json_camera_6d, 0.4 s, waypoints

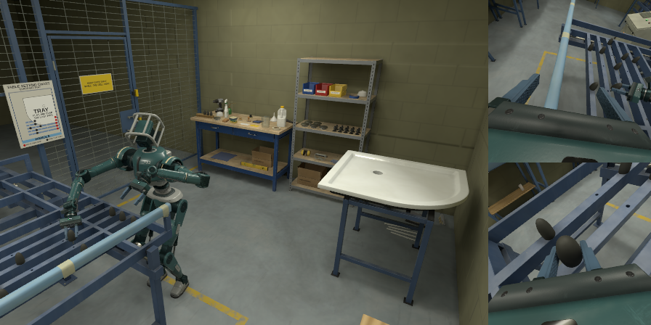R -1016 439 1775, 32 81 -49, -92 15 -36, 40. L -641 209 1680, -48 75 -46, -83 -22 51, 110. Base. Camera 1141, 0 -93 -37
{"right": {"position": [-1.016, 0.439, 1.775], "rotation": [0.218, -0.563, -0.797, -0.923, 0.147, -0.356], "gripper": 0.040}, "left": {"position": [-0.641, 0.209, 1.680], "rotation": [-0.277, -0.628, -0.727, -0.834, -0.218, 0.506], "gripper": 0.110}, "base": [0.000, 0.000, 0.000]}

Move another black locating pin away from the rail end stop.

{"right": {"position": [-1.008, 0.368, 1.910], "rotation": [0.369, -0.594, -0.715, -0.765, 0.242, -0.596], "gripper": 0.001}, "left": {"position": [-0.641, 0.209, 1.680], "rotation": [-0.277, -0.628, -0.727, -0.834, -0.218, 0.506], "gripper": 0.110}, "base": [0.000, 0.000, 0.000]}
